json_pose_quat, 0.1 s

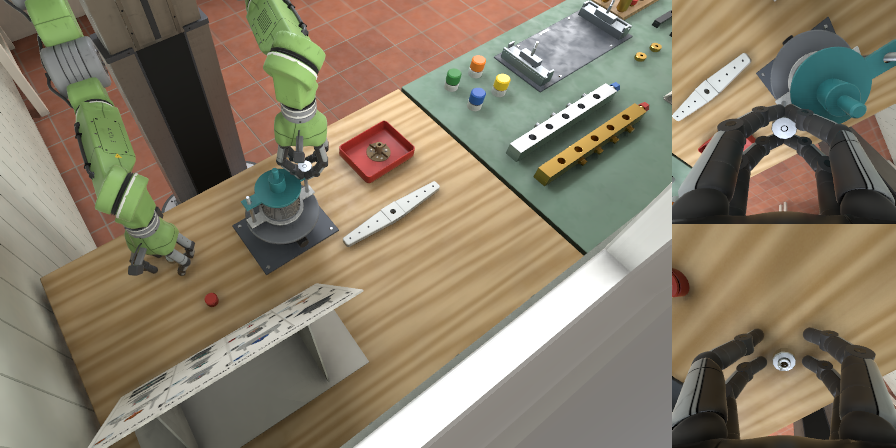R 449 -251 15, 0 0 -100, -64 -76 0, 43, tips 19 -29 147, 18 29 146, -18 30 146, -18 -29 146. L 514 61 176, 0 0 -100, -59 -81 0, 0, tips 19 7 145, 18 -6 145, -18 -6 145, -18 6 145. Base. Camera 1019 -218 901, -43 30 -85, 58 82 0
{"right": {"position": [0.449, -0.251, 0.015], "rotation": [0.000, -0.939, 0.343, -0.001], "gripper": 0.043, "thumb": [0.019, -0.029, 0.147], "index": [0.018, 0.029, 0.146], "middle": [-0.018, 0.030, 0.146], "ring": [-0.018, -0.029, 0.146]}, "left": {"position": [0.514, 0.061, 0.176], "rotation": [0.000, -0.951, 0.311, -0.001], "gripper": 0.000, "thumb": [0.019, 0.007, 0.145], "index": [0.018, -0.006, 0.145], "middle": [-0.018, -0.006, 0.145], "ring": [-0.018, 0.006, 0.145]}, "base": [0.000, 0.000, 0.000]}

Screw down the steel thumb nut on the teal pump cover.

{"right": {"thumb": [0.018, -0.030, 0.146], "index": [0.018, 0.030, 0.147], "middle": [-0.018, 0.030, 0.147]}, "left": {"rotation": [0.000, -0.951, 0.309, -0.001], "thumb": [0.018, 0.003, 0.143], "index": [0.019, 0.002, 0.141], "middle": [-0.017, 0.005, 0.139], "ring": [-0.018, -0.004, 0.140]}}
